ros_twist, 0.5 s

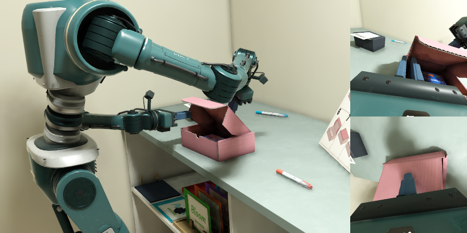R 528 -7 924, -2 42 -91, 5 -90 -43, 0. L 423 116 915, 99 11 -7, 11 -99 4, 13. Base. Camera -320 -1356 1338, 42 87 -25, 89 -45 -8

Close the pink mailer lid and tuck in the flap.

right_twist: {linear: {x: -0.004, y: -0.001, z: -0.006}, angular: {x: 0.00, y: 0.00, z: 0.00}}
right_gripper: {position: 0.000}
left_twist: {linear: {x: -0.065, y: 0.037, z: 0.030}, angular: {x: -0.17, y: 0.34, z: -0.08}}
left_gripper: {position: 0.000}
cmd_vel: {linear: {x: 0.000, y: 0.000}, angular: {z: 0.000}}
